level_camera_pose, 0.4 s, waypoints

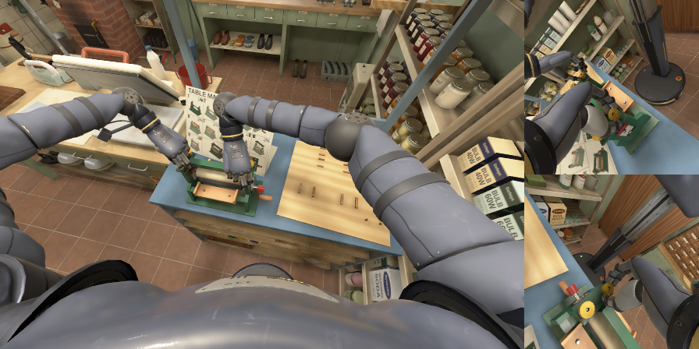R -54 523 312, 0 100 1, 22 1 -98, 23, tips 15 28 125, 24 66 126, 6 66 126, -9 40 66, -21 39 60. L -281 522 360, 0 100 0, -85 0 53, 24, tips 15 -27 125, 24 -65 126, 6 -67 125, -10 -40 66, -22 -39 59. Base. Camera 747, 0 85 52, 100 0 0
R486631328500600501522501402023t500500500i500500500m500500500r500500500l500500500 L430630340500600500415500553024t500500500i500500500m500500500r500500500l500500500 B500500500

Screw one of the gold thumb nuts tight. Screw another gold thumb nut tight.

R487631328500600501522501402004t501507498i499494500m500495499r500500499 L430630340501600500416501554004t500493500i499507500m500504499
